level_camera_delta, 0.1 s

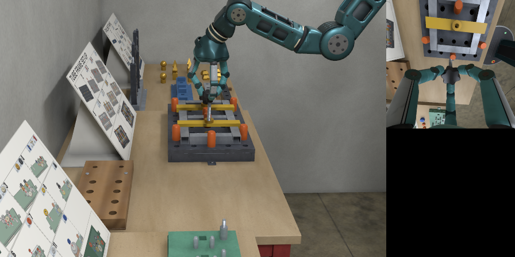R 52 435 1349, -1 100 0, 93 1 -37, 33, tips 0 -24 152, 21 12 152, -22 13 152. Base. Camera 599, 0 37 93, 100 -1 0

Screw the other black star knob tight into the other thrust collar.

R503502560500513499485t500520491i474485485m526485485
